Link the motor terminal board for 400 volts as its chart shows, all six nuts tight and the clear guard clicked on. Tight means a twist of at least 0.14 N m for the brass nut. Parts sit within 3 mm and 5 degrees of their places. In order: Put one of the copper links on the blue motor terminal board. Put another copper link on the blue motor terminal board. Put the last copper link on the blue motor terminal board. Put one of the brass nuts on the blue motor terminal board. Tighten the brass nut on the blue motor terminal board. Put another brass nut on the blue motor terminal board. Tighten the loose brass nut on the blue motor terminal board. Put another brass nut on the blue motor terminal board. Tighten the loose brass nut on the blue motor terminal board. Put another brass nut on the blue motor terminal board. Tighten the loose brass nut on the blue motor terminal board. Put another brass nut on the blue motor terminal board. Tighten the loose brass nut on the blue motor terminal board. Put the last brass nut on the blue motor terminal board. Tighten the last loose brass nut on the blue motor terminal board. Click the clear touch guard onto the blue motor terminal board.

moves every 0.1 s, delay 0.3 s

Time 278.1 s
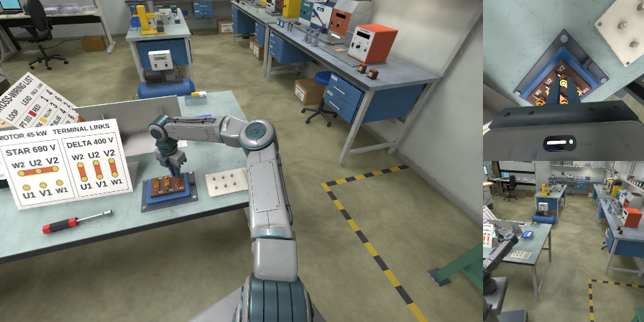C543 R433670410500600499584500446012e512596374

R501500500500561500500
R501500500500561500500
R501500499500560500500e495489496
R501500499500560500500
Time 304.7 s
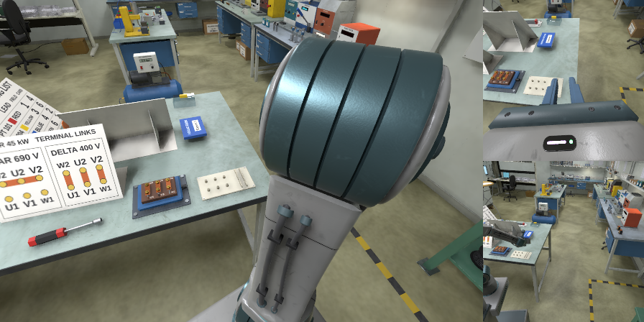C543 R531607394462554575589500546021e516525287

B503500441
B504500436
B504500431
B504500427
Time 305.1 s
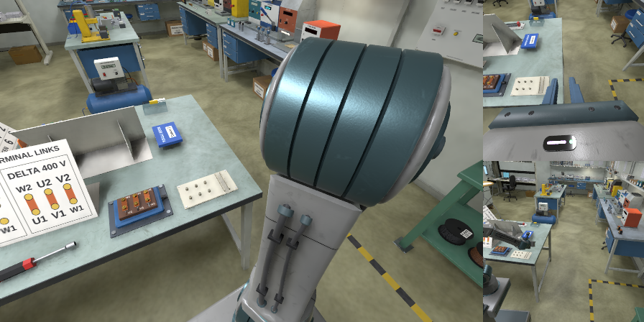C543 R531607393462554575589500546021e516525287

R501500500 B504500423
B504500420
B505500417
B505500416
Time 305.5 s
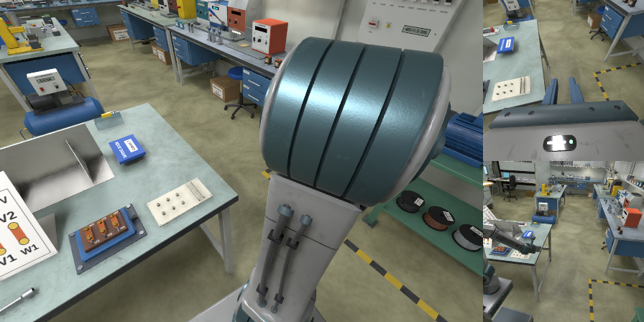C543 R531607394462554575589500546021e516525287

B505500414
B504500413
B505500413
B505499414
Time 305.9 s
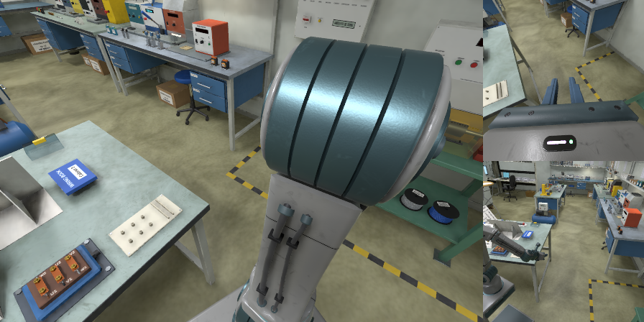C543 R532607394462554575589500546021e516525287

B505500415
B504500416
B504500419
B505500422
